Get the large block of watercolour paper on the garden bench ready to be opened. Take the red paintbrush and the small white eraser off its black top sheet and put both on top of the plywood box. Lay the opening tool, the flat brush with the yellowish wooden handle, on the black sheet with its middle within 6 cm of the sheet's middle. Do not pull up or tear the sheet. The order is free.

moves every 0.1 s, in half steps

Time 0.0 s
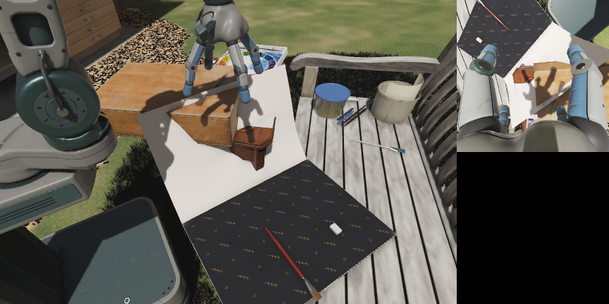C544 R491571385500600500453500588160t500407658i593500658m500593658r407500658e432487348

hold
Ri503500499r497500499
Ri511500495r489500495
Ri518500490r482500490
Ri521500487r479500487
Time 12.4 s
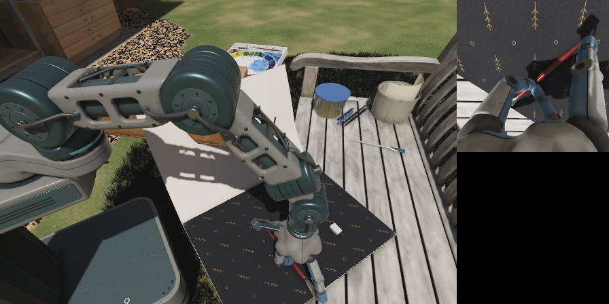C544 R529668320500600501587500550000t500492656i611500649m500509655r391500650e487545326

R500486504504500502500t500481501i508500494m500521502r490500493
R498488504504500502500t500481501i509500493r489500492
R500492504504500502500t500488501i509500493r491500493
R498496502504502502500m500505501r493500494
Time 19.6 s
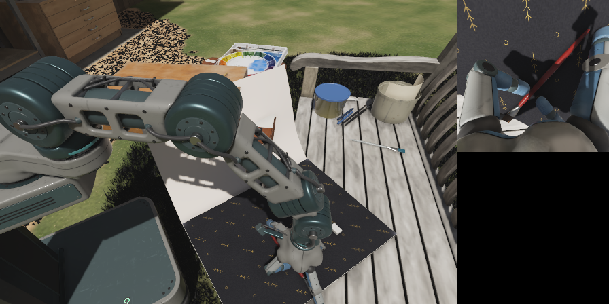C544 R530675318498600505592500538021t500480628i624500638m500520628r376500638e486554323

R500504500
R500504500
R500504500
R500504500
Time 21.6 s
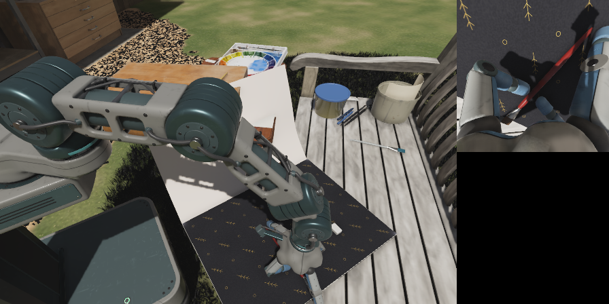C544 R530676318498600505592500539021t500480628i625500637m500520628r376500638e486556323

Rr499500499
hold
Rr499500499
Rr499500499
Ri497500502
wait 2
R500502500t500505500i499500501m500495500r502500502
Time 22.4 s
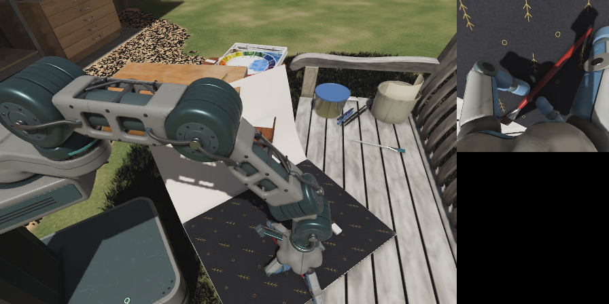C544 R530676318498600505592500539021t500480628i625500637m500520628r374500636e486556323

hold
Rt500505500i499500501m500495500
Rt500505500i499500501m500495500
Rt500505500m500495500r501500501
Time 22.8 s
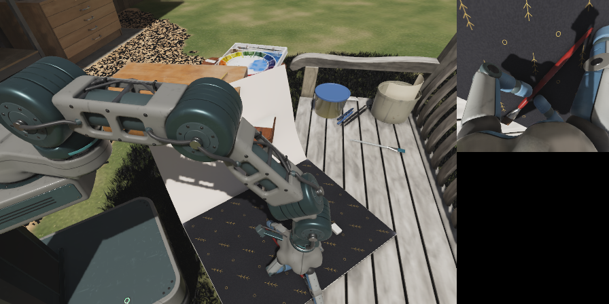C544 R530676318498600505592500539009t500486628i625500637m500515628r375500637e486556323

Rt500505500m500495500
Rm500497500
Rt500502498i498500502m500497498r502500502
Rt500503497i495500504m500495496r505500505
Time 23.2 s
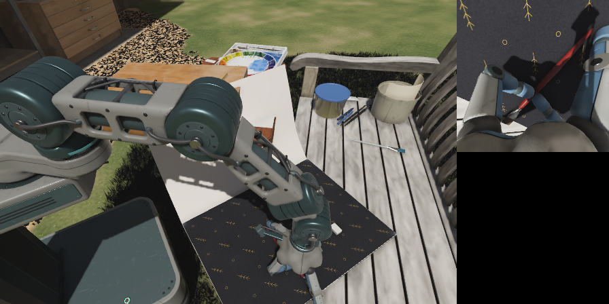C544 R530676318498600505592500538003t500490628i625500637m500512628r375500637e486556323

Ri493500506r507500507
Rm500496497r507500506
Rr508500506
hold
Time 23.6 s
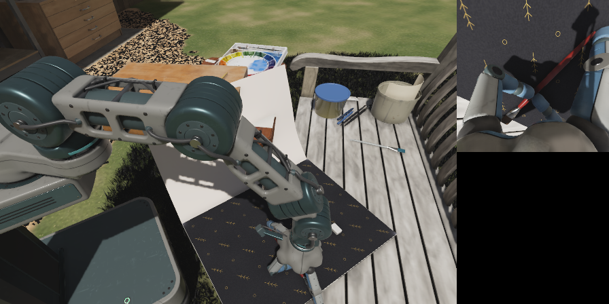C544 R530676318498600504592500539002t500490628i624500637m500511628r378500640e486555324

hold
hold
hold
R500502500
hold
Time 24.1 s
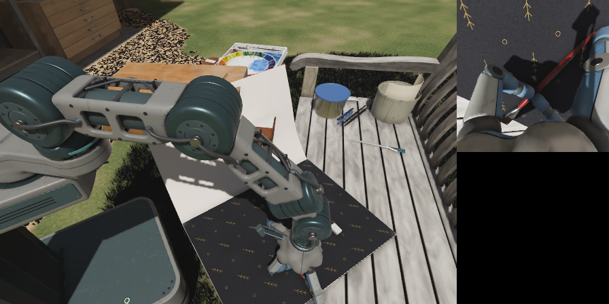C544 R531676318498600504592500539002t500490628i624500638m500511628r379500641e486555324

Rr507500505
hold
hold
R498500500
R498496500
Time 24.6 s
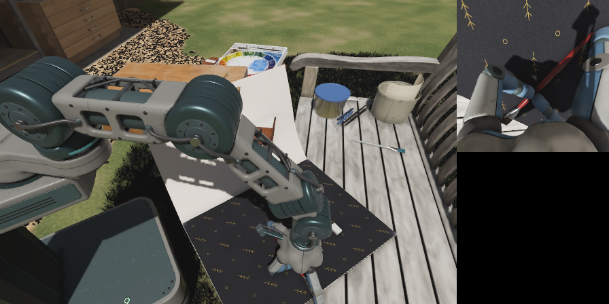C544 R531675318498600504592500539002t500490628i623500639m500511628r382500642e486555324

R498492500i493500506r506500505
R500488500
R500484502i493500505r506500504
R500480502i493500505r507500505
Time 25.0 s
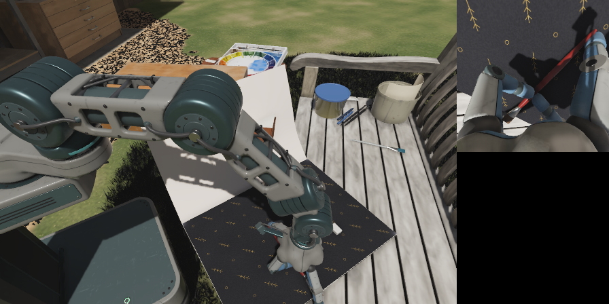C544 R530673318498600504592500538002t500490628i616500645m500511628r387500646e486552323

R500480502i493500505r507500504
R500480500i493500504
R500480500i493500504r505500503
R500482500
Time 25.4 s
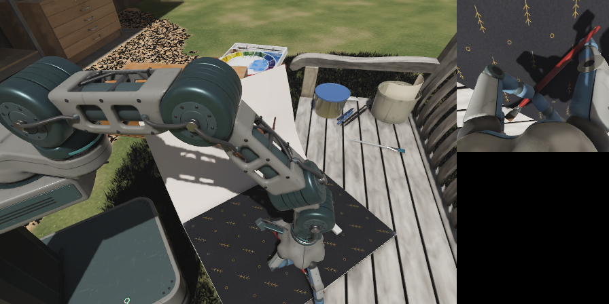C544 R530668318498600505592500538002t500490628i607500650m500511628r392500650e486548324

R500490502
R500496502i498500502r503500502
hold
Ri497500502r503500502
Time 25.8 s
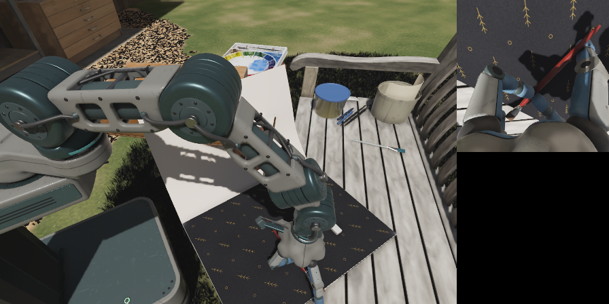C544 R530667319498600505592500538002t500490628i605500652m500511628r394500651e486547324

Ri496500502r504500502
R500490500
R500470500
R500454500
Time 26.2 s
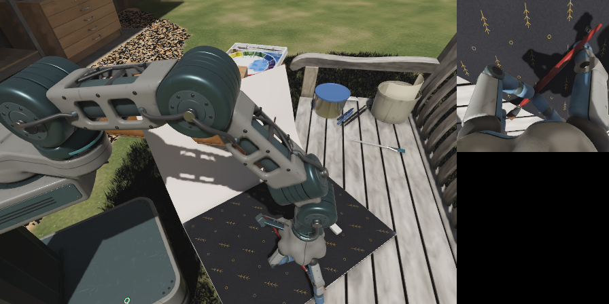C544 R530663319498600505592500538002t500490628i602500653m500511628r397500653e486545324

R500446500
R502442500
R500438502
R498434502
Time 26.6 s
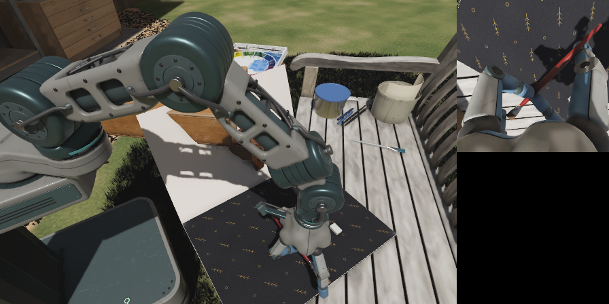C544 R530651319498600504592500538002t500490628i602500653m500511628r397500653e484534324

R498430502
R498426502
R496424504
R494422504500502500500
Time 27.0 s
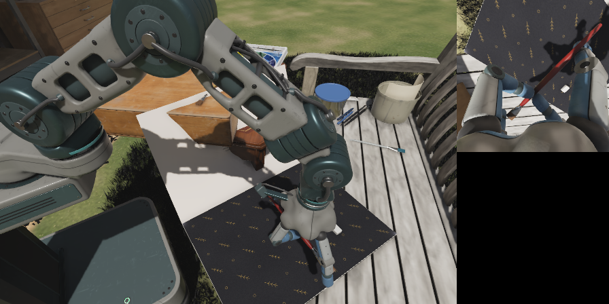C544 R530636319499600504592500538002t500490628i602500653m500511628r397500653e480523325

R494420506500506500500
R492418508500510502500
R492416512500510502500
R487416516500512502500
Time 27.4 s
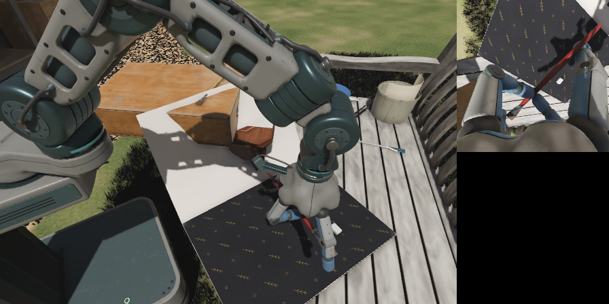C544 R528618321499600504595499532002t500490628i602500653m500511627r397500653e473511328

R485414519500512502500
R481414525500512502500
R479416531498510500500
R475418537498512500500t500503497m500497498
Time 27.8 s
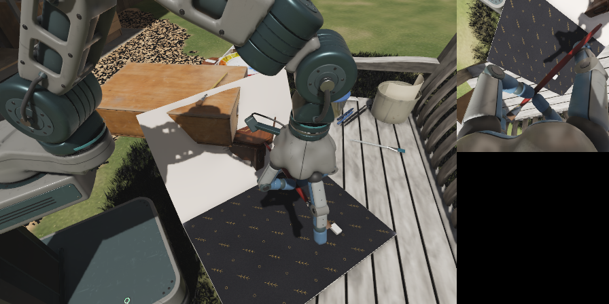C544 R524600327500600503597499524002t500490628i602500653m500511627r397500653e463501332

R466422543500512502500
R460428551500512502500
R458436558500512502500
R455442566500512502500
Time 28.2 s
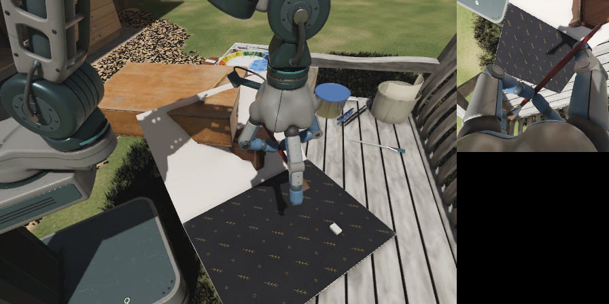C544 R516586338500600503599500515002t500490628i602500653m500511627r397500653e451493339

R451448568500512502500
R447458572500512502500
R447470578500512502500
R447478582500512502500
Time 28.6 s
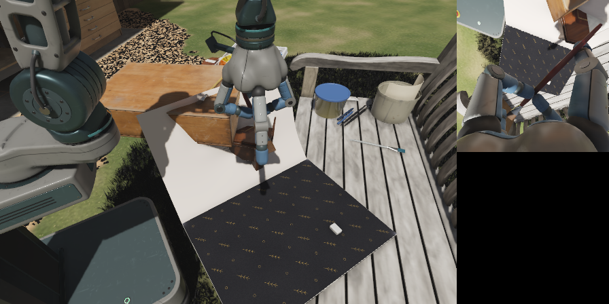C544 R505578353500600503600500506002t500490628i602500653m500511627r397500653e438488347

R443482582500512500500e445490528
R441484582500512500500
R443486582500512502500
R445490584500512502500
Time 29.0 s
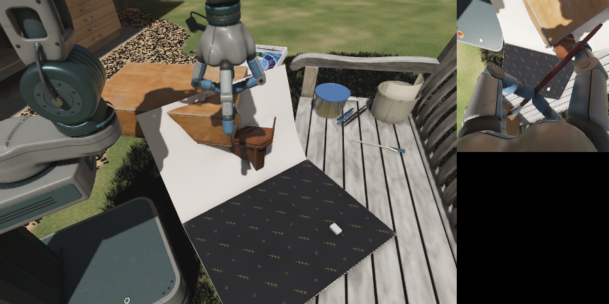C544 R493575370500600502600500497002t500490628i602500653m500511627r397500653e427487353

R445494584500512502500
R443496582500512502500
R443496580500512502500
R445498578500512500500
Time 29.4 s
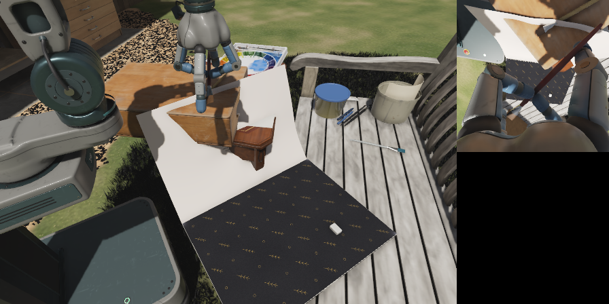C544 R481574387500600501599500488002t500490628i602500653m500511627r398500653e418486359

R447498578500512500500
R449500578500512500500
R449502576500510502500
R449504576500510502500
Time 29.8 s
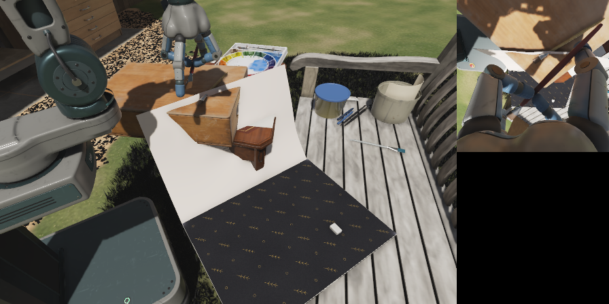C544 R470574403500600501598500479002t500490628i602500653m500511627r398500653e413487364

R451504574500510500500
R451506572500510500500
R451510570500510500500
R453514568500508500500
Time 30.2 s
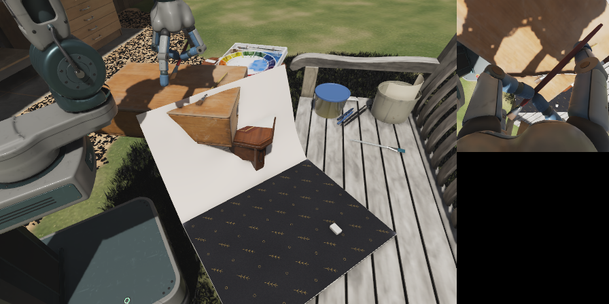C544 R460576418501600500596499472002t500490628i602500653m500511627r398500653e410487370

R455518566
R460524561
R462530555
R466534549
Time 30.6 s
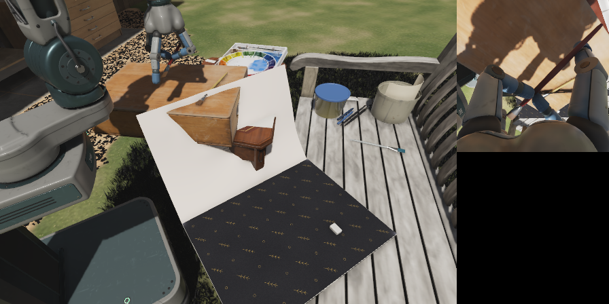C544 R451581431501600499596499471002t500490628i602500653m500511627r398500653e410486378

R470540543
R477546535
R481548525
R487550516
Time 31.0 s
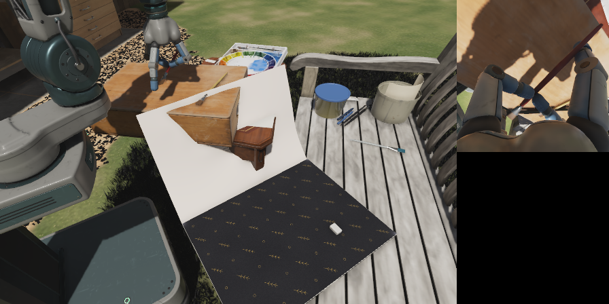C544 R446591437500600499596499471002t500490628i602500653m500511627r398500653e412487386

R494550510m500498499
R498538506
R500518502
hold
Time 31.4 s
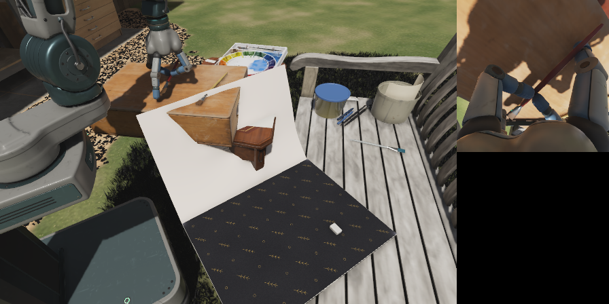C544 R446597438500600500596500471002t500490628i602500653m500511628r398500653e414488391

R500500498
hold
R500500500
R500502500
R500504500
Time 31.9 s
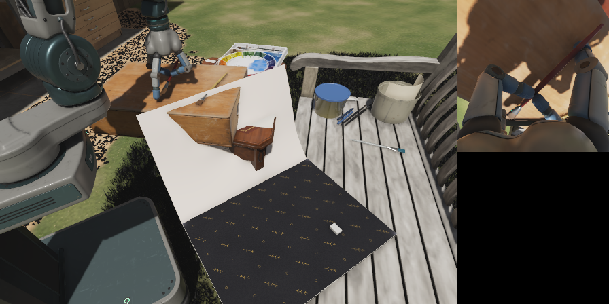C544 R446598438501600500596500471002t500490628i602500653m500511628r398500653e414488391

R500506500
R500506500
hold
hold
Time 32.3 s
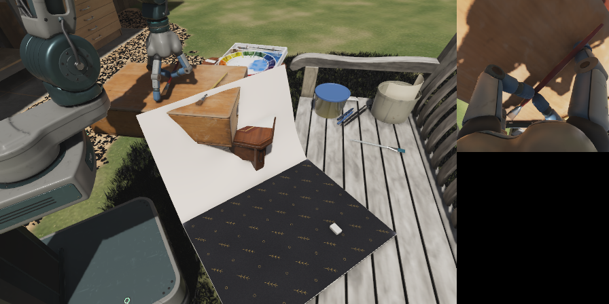C544 R446599438500600500596500471002t500490628i602500653m500511628r398500653e415488391

hold
Ri504500498r496500498
hold
Ri504500498r496500498
Ri504500498r496500498
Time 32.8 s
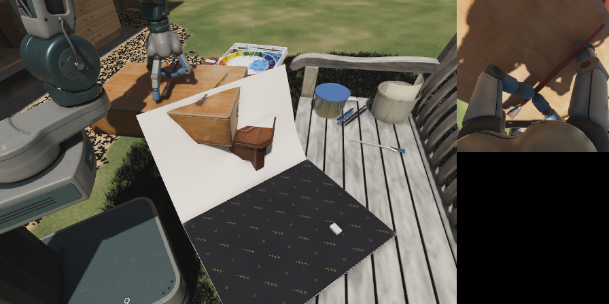C544 R446599438501600500596500471002t500490628i606500651m500511628r394500651e415488391

Ri504500498r496500498
Ri504500498r496500498
Ri504500497r496500497
Rr496500497
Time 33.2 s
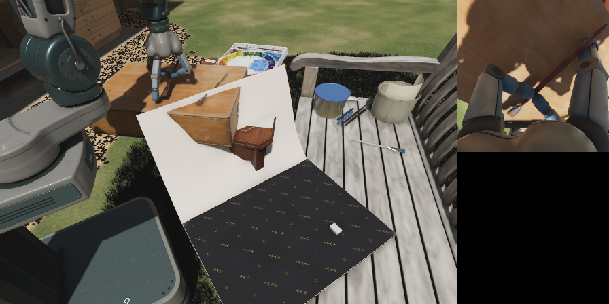C544 R446599438501600500596500471002t500490628i611500649m500511628r389500648e415488391

hold
hold
hold
R500502500
R500504500
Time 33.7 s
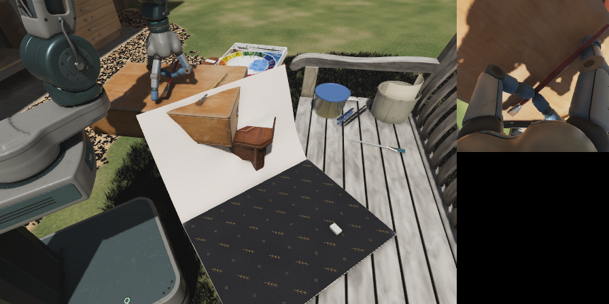C544 R446599438501600500596499471002t500490628i612500647m500511628r387500646e415488391

hold
R500502500
R500502500
R500504500
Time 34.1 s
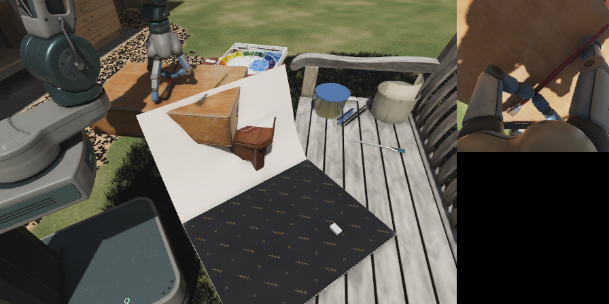C544 R446599438501600500596500471002t500490628i612500647m500511628r387500646e415488392

R500504500
R500504500
R500504500
hold
